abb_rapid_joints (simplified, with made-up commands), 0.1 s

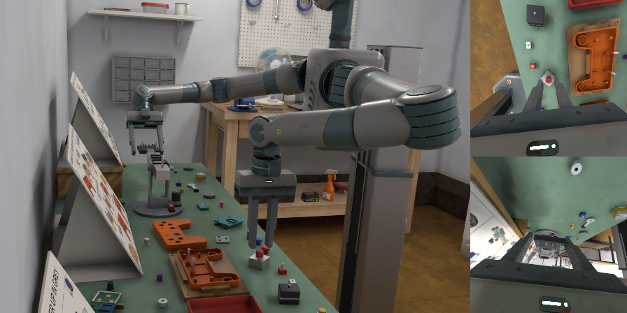R joints 71 46 -76 79 127 -74 100, 636 -185 122, -17 76 -63, -98 -22 0, 84. L joints 95 95 -113 140 76 -79 -31, 317 451 62, 0 0 -100, 98 22 0, 29. Torso joints 674. Base. Camera 478 1505 503, -8 -97 -22, -100 7 6
T_ROB_R: MoveAbsJ [70.9,46.5,-76.4,79.0,127.1,-73.6,99.9], v10, fine, tool0;
T_ROB_R: g_MoveTo 83.6;
T_ROB_L: MoveAbsJ [94.9,94.6,-113.2,139.9,75.6,-78.5,-30.7], v10, fine, tool0;
T_ROB_L: g_MoveTo 29.0;
Set_torso [673.6];
Set_base [0.0,0.0,0.0];

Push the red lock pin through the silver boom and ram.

T_ROB_L: MoveAbsJ [92.7,93.7,-114.9,139.1,72.7,-75.6,-29.9], v150, fine, tool0;
